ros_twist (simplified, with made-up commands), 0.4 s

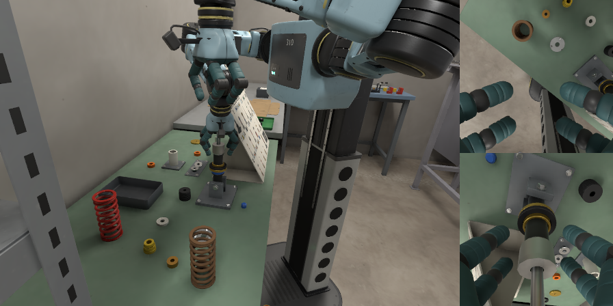R 320 4 194, -5 -27 -96, 98 -21 0, 50, tips 19 -33 131, 19 33 131, -19 33 131, -19 -33 131. L 400 260 396, 0 0 -100, 20 -98 0, 37, tips 19 26 111, 19 -26 111, -19 -26 111, -19 26 111. Base. Camera 522 731 511, -29 -87 -40, -95 30 3

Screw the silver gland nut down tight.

right_twist: {linear: {x: -0.033, y: -0.013, z: -0.001}, angular: {x: 0.00, y: 0.00, z: 1.84}}
right_gripper: {position: 0.050}
right_thumb: {thumb_x: 0.000, thumb_y: 0.000, thumb_z: 0.000}
right_index: {index_x: 0.000, index_y: 0.000, index_z: 0.000}
right_middle: {middle_x: 0.000, middle_y: 0.000, middle_z: 0.000}
right_ring: {ring_x: 0.000, ring_y: 0.000, ring_z: 0.000}
left_twist: {linear: {x: 0.000, y: 0.000, z: 0.000}, angular: {x: 0.00, y: 0.00, z: 0.00}}
left_gripper: {position: 0.037}
left_thumb: {thumb_x: 0.000, thumb_y: 0.000, thumb_z: 0.000}
left_index: {index_x: 0.000, index_y: 0.000, index_z: 0.000}
left_middle: {middle_x: 0.000, middle_y: 0.000, middle_z: 0.000}
left_ring: {ring_x: 0.000, ring_y: 0.000, ring_z: 0.000}
cmd_vel: {linear: {x: 0.000, y: 0.000}, angular: {z: 0.000}}
